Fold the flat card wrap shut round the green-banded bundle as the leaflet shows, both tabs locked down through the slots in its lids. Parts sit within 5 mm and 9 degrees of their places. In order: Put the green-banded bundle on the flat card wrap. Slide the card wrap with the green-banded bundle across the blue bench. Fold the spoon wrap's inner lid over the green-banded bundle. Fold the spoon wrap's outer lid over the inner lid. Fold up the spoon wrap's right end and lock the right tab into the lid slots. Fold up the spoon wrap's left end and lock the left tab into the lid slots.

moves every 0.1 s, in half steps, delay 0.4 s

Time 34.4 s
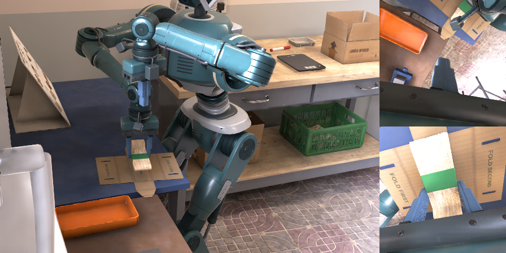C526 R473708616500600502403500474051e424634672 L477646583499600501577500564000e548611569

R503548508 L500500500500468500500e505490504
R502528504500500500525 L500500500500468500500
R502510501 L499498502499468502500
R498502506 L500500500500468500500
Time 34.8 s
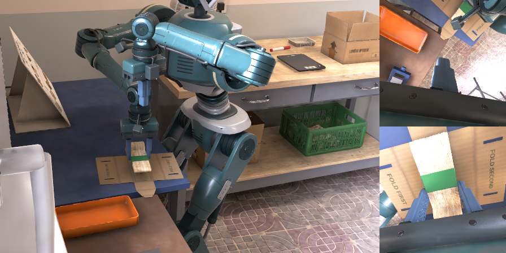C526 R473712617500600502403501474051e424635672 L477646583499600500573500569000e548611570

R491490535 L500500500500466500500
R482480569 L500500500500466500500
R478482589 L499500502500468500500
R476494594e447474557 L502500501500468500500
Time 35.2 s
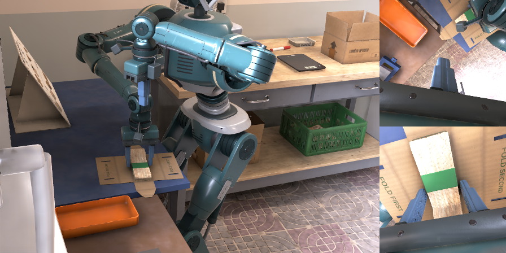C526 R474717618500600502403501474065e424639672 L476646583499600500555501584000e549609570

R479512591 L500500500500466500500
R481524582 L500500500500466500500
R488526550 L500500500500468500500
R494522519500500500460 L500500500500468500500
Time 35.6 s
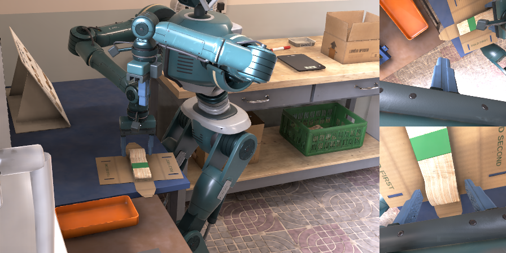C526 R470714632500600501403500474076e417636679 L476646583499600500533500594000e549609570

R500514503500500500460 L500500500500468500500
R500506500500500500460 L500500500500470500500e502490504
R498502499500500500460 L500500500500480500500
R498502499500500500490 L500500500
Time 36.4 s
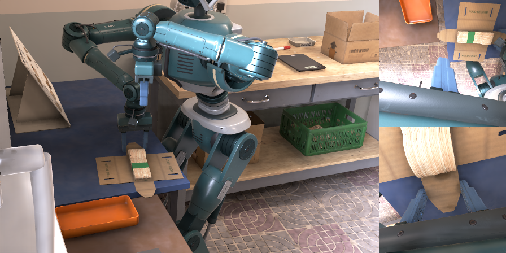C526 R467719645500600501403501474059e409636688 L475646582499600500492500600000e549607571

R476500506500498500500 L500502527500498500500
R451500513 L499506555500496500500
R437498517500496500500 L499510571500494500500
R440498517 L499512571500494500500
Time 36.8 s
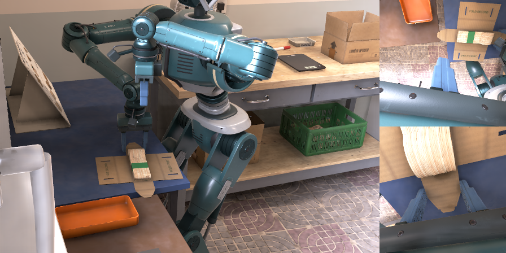C526 R467719645500600501403501475059e409636688 L475646582499600500492500600000e549607571

R441500515500496500500 L500516567500496500500
R441500515 L499518568500496500500
R440500514500496500500 L500522567500494500500
R440500514 L499524565502494501500
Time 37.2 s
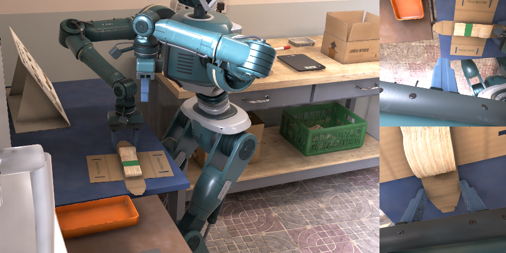C526 R457719648500600501404501473059e405635695 L475647593499600499489501599000e548606571

R441500515502496501500 L498528562503496500500e475486507
R440500517 L498532562501496498500
R439500515500496500500 L498536560500494500500
R444500512500498500519 L499542555500494500500
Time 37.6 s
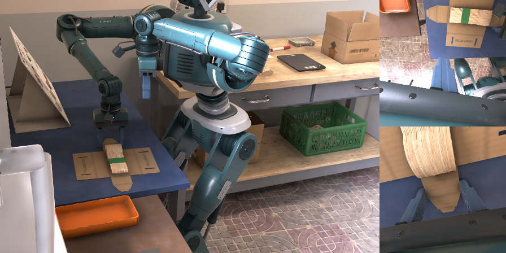C526 R445719651501600501405501470059e401634705 L475652607499600498485501599000e544604572

R464500508499498502500e497494519 L498546551
R486498504e499490507 L497548548502496501500
R499486502500500500500 L497552546502494501500
R496472499500500500460 L497556543500494500500
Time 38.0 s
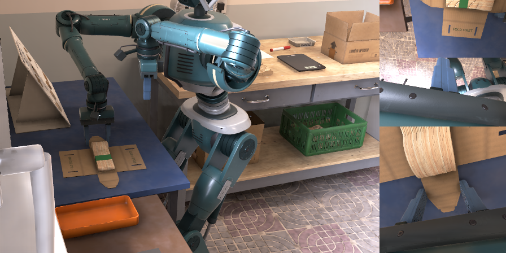C526 R433719654501600501405501467059e398633714 L475658620499600499481501598000e538602574

R470456492500500500460 L495558539500496500500
R439450484500500500460 L495558533500496500500
R419456471500500500460 L498562530502494501500
R415472463500500500460 L496564526502494501500e458514511
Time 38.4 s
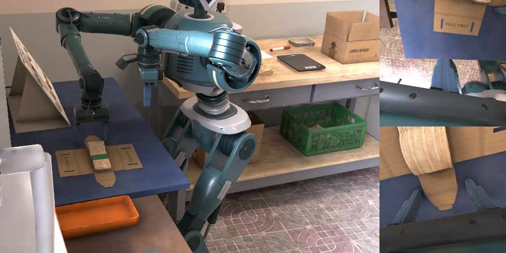C526 R429717655500600501406500467078e398631717 L474669630499600499478501597000e529602575

R416484450500500500460 L497566521500494500500e457520510
R421494444500500500460 L498564517500496500500e460524510
R433502431 L498566514500496500500
R447510421 L496566510500494500500
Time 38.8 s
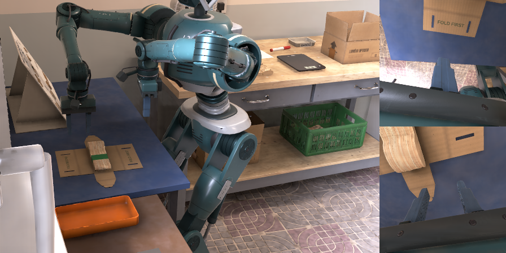C526 R417708651500600501406500467046e397627720 L473682637499600499474501597000e519605577

R465518413 L493568508
R483522408 L493568505502496501500
R507528407 L495570503502494501500
R521528415 L496564502
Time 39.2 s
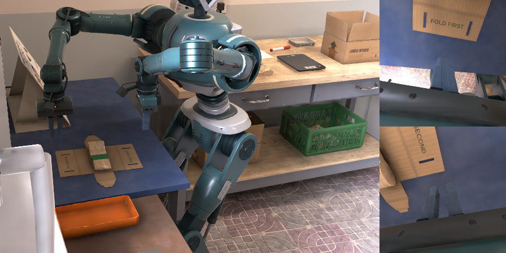C526 R401707638501600501406501467010e399629713 L473696640499600499471501596000e510609579

R521520446 L499540502
R508508478 L500514500500498500500
L500500500
hold
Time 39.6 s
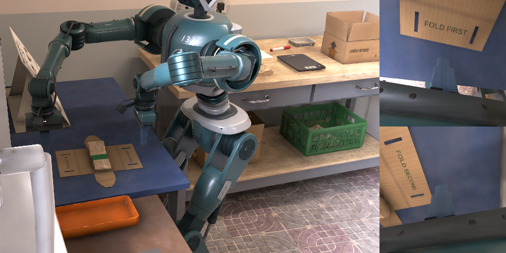C526 R399712620501600501406501467000e406636694 L472710641499600499467500594000e503618580

R503504500 L500502500
R511518496 L501518496
R520532496 L502532491e496512499
R518532497 L499530492e496510499
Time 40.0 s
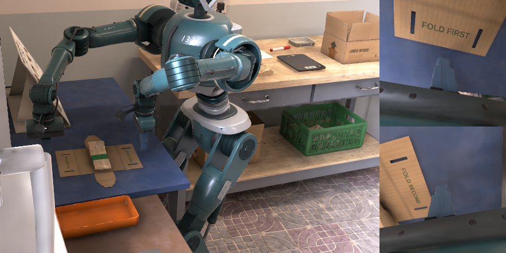C526 R401714615500600501406501467000e410639687 L471713641499600500466500594000e502622581

R511518502 L495518496e495510503
R507506504 L491508498
R510502504 L487506497
R514502505 L480506493
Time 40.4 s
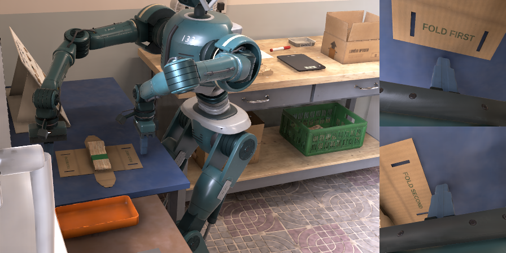C526 R403718615500600501406500467000e411640687 L472718640499600500466500594000e501624580

R517504505 L475506492
R514504505 L478506492
R498502499 L500500500500500500514
L500500500500500500505
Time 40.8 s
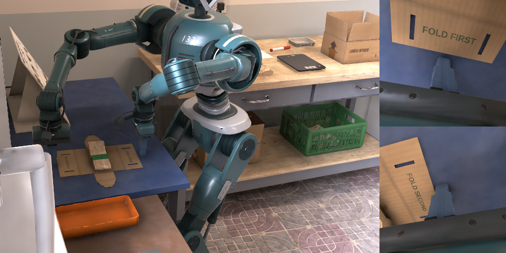C526 R405719615500600501406500467000e411641687 L471718639500600500466500594000e501625581

hold
hold
hold
R500502500 L497502500
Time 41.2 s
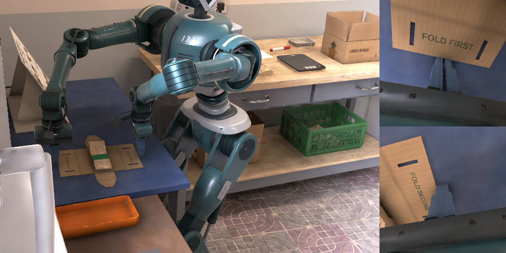C526 R406719616500600501406500467000e410641688 L469718639500600499466500594007e501625581

R503504500 L494502500
R506504502 L493504499
R509504502 L491502498500500503500
R509502502501500498500
R509500502 L491500498
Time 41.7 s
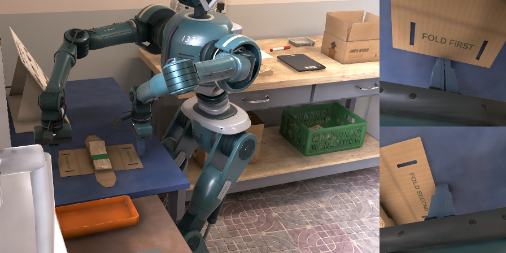C526 R406719616500600501406500467000e410641687 L469718639500600499466501594000e501625581

R509498502 L491496498
R510494501 L491494498
R510490501 L491488498
R510490501 L490486496
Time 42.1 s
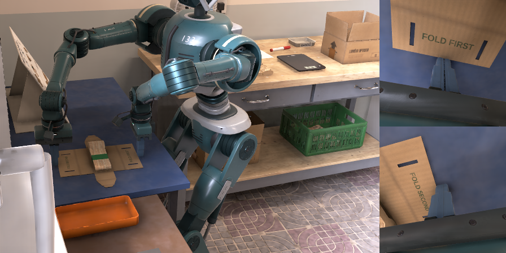C526 R406719616499600501405500467000e410641688 L469718639500600500466500594000e501625581

R509494502
R509498502 L491494495
hold
hold
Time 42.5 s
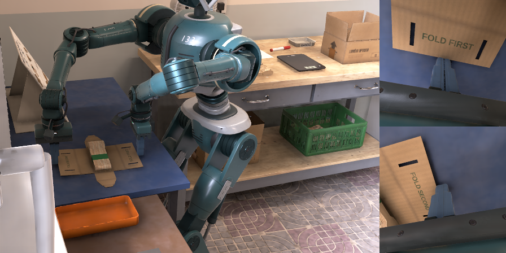C526 R406718616499600501405499467000e410640688 L469717639500600500466500594000e501624581

R511488502 L490488496
R513478503 L486478495
R516474503 L484472494
R520478504 L483474493
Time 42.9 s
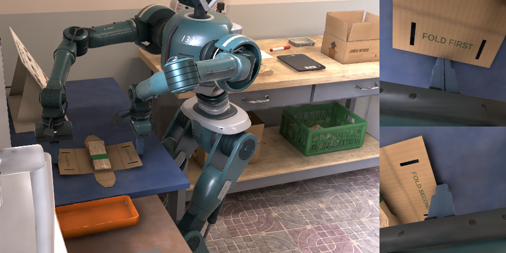C526 R407717616499600501406499467000e410639688 L469716639500600500466500594000e501623581

R522482506 L480478493
R523484504 L478482492
R509486502 L490490496
R502494501
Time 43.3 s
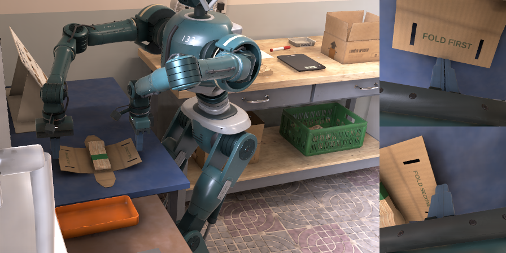C526 R407713616499600501405499467000e409637689 L468712639500600500466500594000e502622580

R491508498 L507508504
R483518495 L516516506
R475520492 L525518508
R474510496500500500540 L527514505
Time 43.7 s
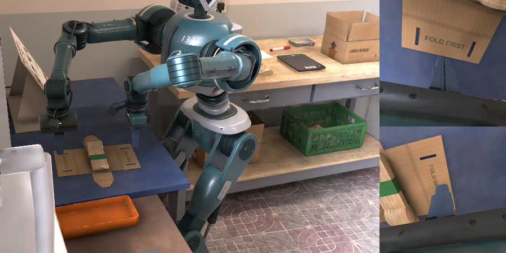C526 R411710617500600501406500467000e408635690 L465709637499600500466500594000e503620580

R485478524500500500540 L524512494
R495450557500500500540 L514514481e515500489
R508446582499500502540 L508514475
R523466592500500500540 L508514475
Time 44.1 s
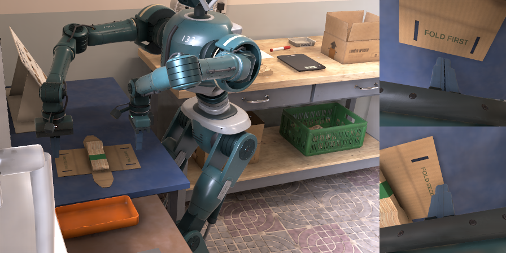C526 R407713616500600501406501467000e409637689 L468712639499600500466500594000e503621580

R538484597501500498540 L510516477
R547494595501500498540 L510514477
R560504587501500498540 L505508486
R572512579e491490550
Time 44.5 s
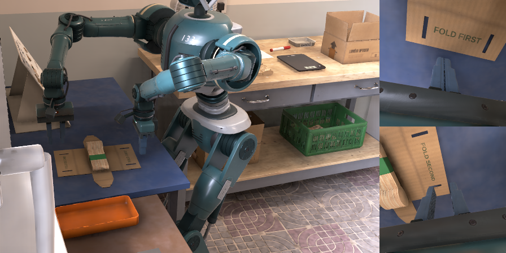C526 R407704628500600501406500467031e403631699 L471715635499600500466500594000e505621578

R582518567e496492529
R583520551 L500500500
R554514529
R522506511
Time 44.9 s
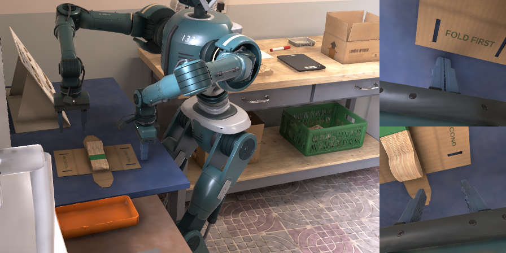C526 R417704647500600501406500467067e398627716 L473717631499600500466500594000e509623576

hold
hold
R466496475500500500460 L499502504
R430494449500500500460 L496502510
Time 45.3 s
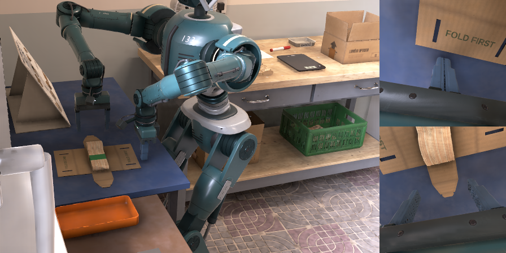C526 R431707656500600501406500467084e398626720 L473717631499600500466500594000e509623576

R416494432500502500460 L495502512
R421496426500502500460 L495500512
R430502422500500500460 L495500512500502500500
R435506416499500502460 L495500512
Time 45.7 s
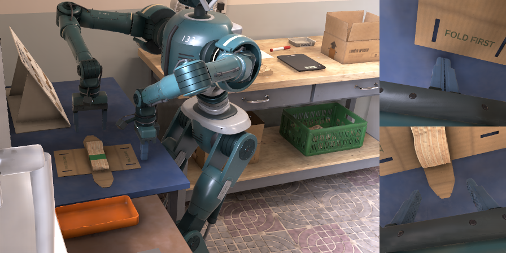C526 R426706653500600501406501467077e398626719 L473717632499600499466500594000e509623576

R442516412499500502460 L495500512
R450522408499500502464 L497500513
R464538410 L497502513
R482550420 L497502513
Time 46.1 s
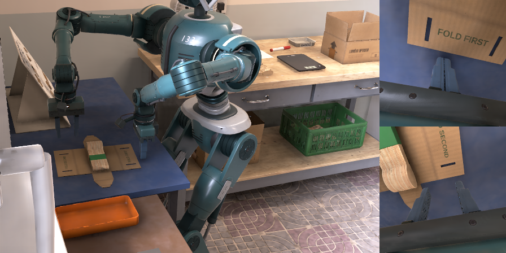C526 R410706637501600502405502468041e399629711 L471717634499600499467500594000e506624577

R500550452 L497502513
R507538483 L495502512
R508526499 L493504508
R509516502 L492508501
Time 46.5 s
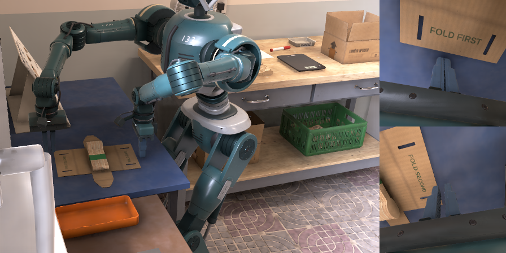C526 R401712619501600502405502468005e406636694 L471718637499600499467500594000e504624579

R510510504 L490506496
R513506503 L487506494
R516506503 L483506493e495494503
R516506503 L480504493e495494503
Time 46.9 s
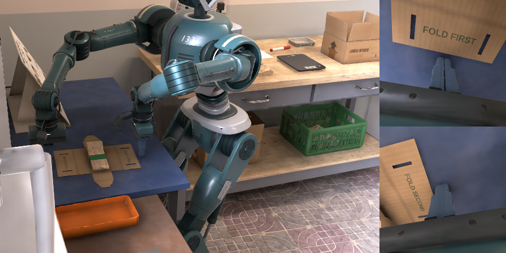C526 R403719615501600501405501468000e411642686 L469718639499600499467500594000e501625580

R513504503 L481502494
R510500504 L489500498
R511498502504500493500 L487498497498502509500
R513494501505500486500 L487496497495502514500
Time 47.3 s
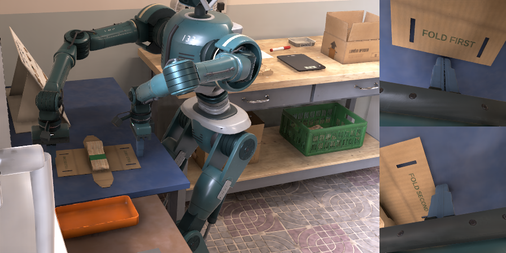C526 R405719616500600501405500468000e410642687 L468718638499600500467500594000e501625581

R514492502505500483500 L487490494495500517500
R517490502505498483500 L487486494495498517500
R517488502506498484500 L486482495495500517500
R517488502506500487500 L486482495495500514500
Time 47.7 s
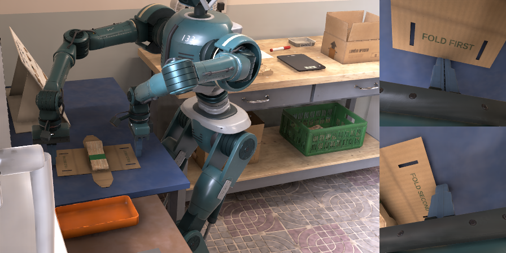C526 R405719616501600502405502469000e410641688 L467718638498600499468500595000e500625581

R519486503504500490500 L484482494
R506482502 L494484498
R506482502 L494484498
R506482502 L493484499
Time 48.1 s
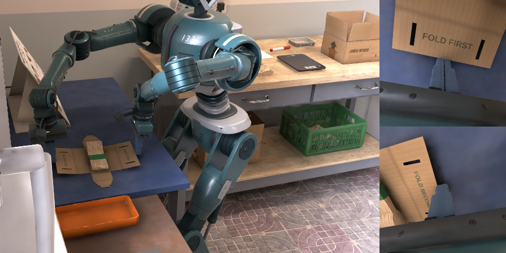C526 R406716616511599505406512468000e411642686 L466715638488599496468500595000e502623580

R507484504 L491484498
R510486504 L490484496
R510488504 L488488495
R510490504 L490492496
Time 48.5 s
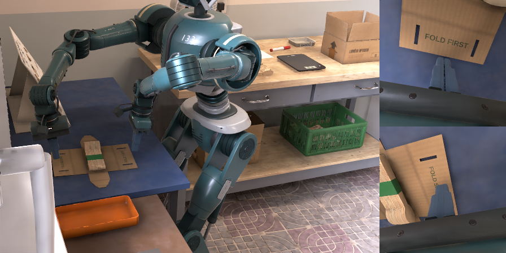C526 R408713617514599505406515469000e411641687 L464712637486599495467500595000e503621580

R506494502 L494496498
hold
hold
L500500500
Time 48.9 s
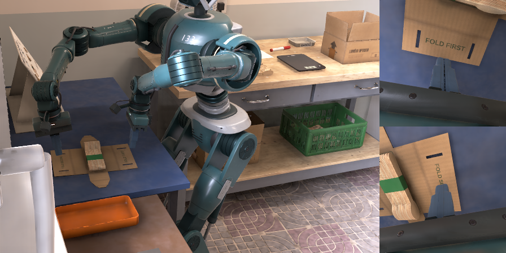C526 R410710617514599505406515469000e410639688 L462709636486599495467500594000e503619580

R494502498500500503500
R458516490495500514500 L507500504501500498500
R424526481490494526500 L516502506501500496500
R437522487492458522500 L519506509501500493500e497496503
R474508493495416509500e503500497 L517508507501500493500
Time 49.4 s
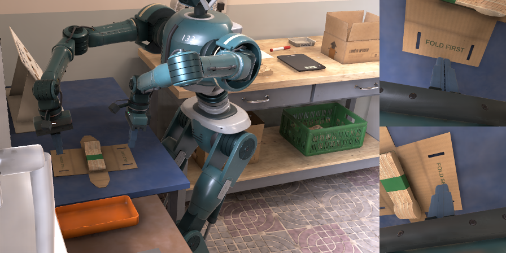C526 R410709618514599505406515469000e409638689 L461709636486599495467500594000e503618580

R496500499499396502500 L513510506502500494500
R498498499500390500500 L512514505502500494500
R500502500500390500500 L510518504502500494500
R500502500500390500500 L507518504502500494500
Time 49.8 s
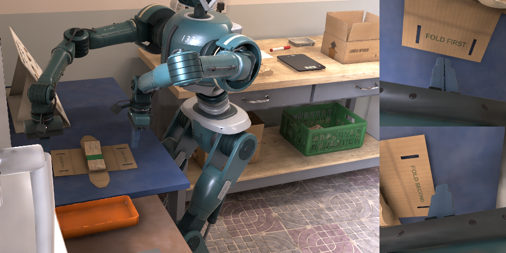C526 R399714615500600501413501451000e410640687 L464710637489599496467500594000e503618580

R502500501500392500500 L506518502502500494500
R503504500499396502500 L504520501501500493500
R502520501499434507500 L502520501501502493500
R502536501499474510500 L500520500502502494500
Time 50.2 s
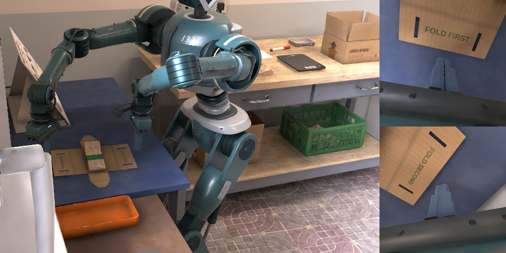C526 R398713616499600501473500404000e411640687 L467713638493600498467500594000e502620581

R504534501499496507500 L496516499
R507520501 L493512496
R509508502 L490506496
R512506505 L487504497
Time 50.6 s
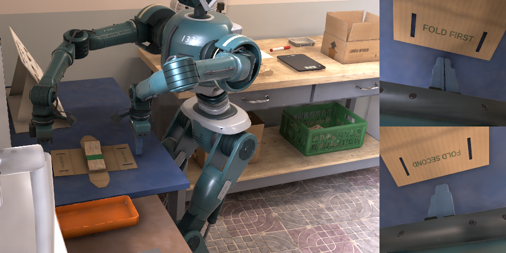C526 R398716617496600499531501405000e410641688 L467717639498600499468500595000e501623581

R514506505 L483504495
R516506506 L481504494
R513504503 L484502494
R510500504 L490500496
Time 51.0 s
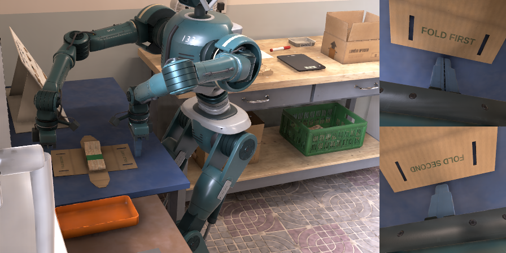C526 R399719617493600498531501405000e410643688 L467718638499600500468500595000e500625581

R511496502 L488496495
R511492502 L488492495
R514486502 L487484494
R516480503502500494500 L485476492
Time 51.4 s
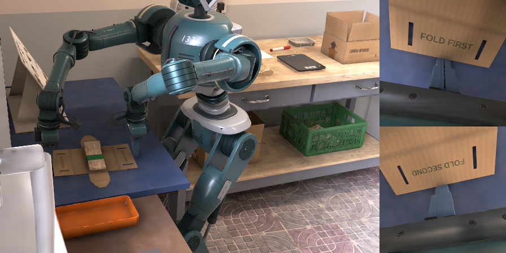C526 R400719618493600498531500405000e409643689 L465718638500600500468500595000e500625581

R519478503504498490500 L483474493
R521478503503498487500 L480474493
R523482504 L477476493
R524484503 L475478492
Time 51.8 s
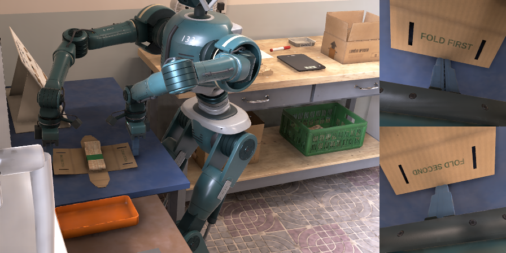C526 R400717618492600498531501405000e409641689 L465717638501600500468500595000e500624581

R526486504502500494500 L474482490
R524490505 L474486490e499486504
R520492504 L478490492
R517496505 L480492493
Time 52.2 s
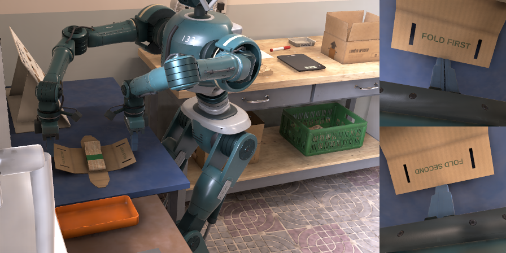C526 R402712619496600499531500405000e408639690 L464712638501600500468500595000e501622581

R513500503
hold
hold
hold
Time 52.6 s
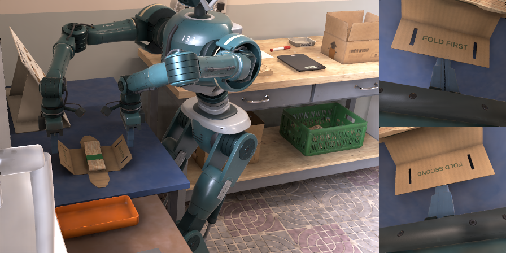C526 R405709619497600500531500405000e408637691 L460709637500600500468500595000e501619581

R491512498 L506510500
R478520492 L519518503
R470522489 L529520507
R470516489501508498500 L532514506
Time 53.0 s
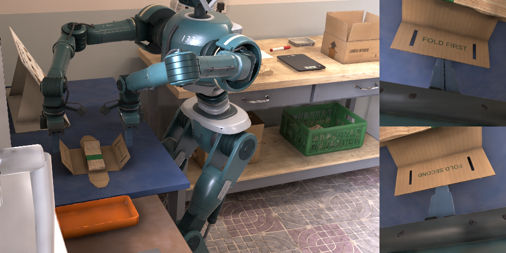C526 R406708620498600500531500405000e408637691 L459708636499600500468500595000e501619582

R478508494500544500500 L525512496
R491504498500584500500 L516514482
R496500499500608500500 L510516474
R497494503500608500540e497488503 L507516474
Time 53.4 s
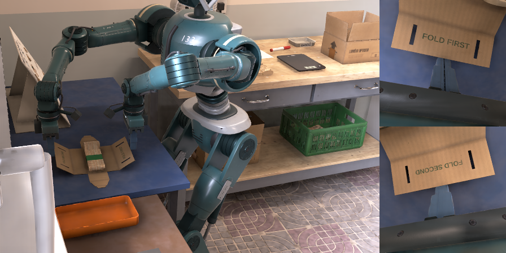C526 R401712618499600500531501405000e409639689 L464711637499600500468500595000e502620581

R494470522500580500540 L507516474
R491448543499552502540 L507514477
R499446565499538502540 L505508486
R510460580500536500540
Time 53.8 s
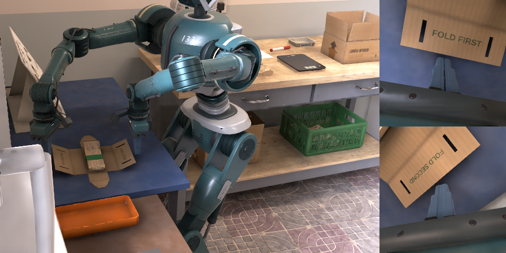C526 R400712617500600501472501404000e410640688 L467714634499600500468500595000e505621579

R523478586501536498540
R533488587501536498540
R545500582501536498538e482476569
R553508576501534498500
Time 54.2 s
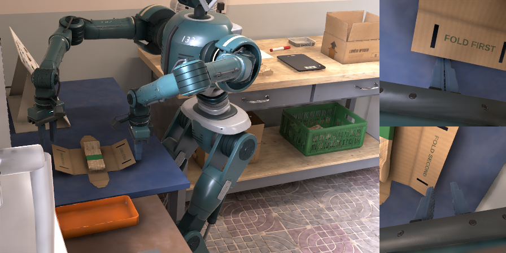C526 R400703626499600501437500422033e404633697 L468717630499600500468500595000e508623576

R562516565501534498500 L500502500
R570520556501536498500
R578522542500536500500
R576524532500534500500
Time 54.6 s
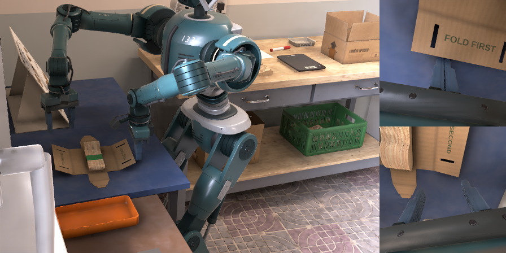C526 R408701643499600501419500441069e399627714 L468716630499600500468500595000e508623576

R551516518501522498500
R519506506
hold
hold
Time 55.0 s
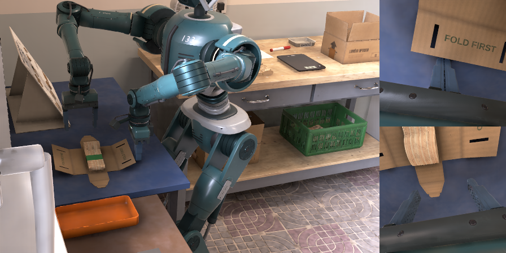C526 R423705653499600501407500463084e397626721 L468717630499600500468500595000e508623576

R501540496
R504576493500500500494
R502572494
R500540497
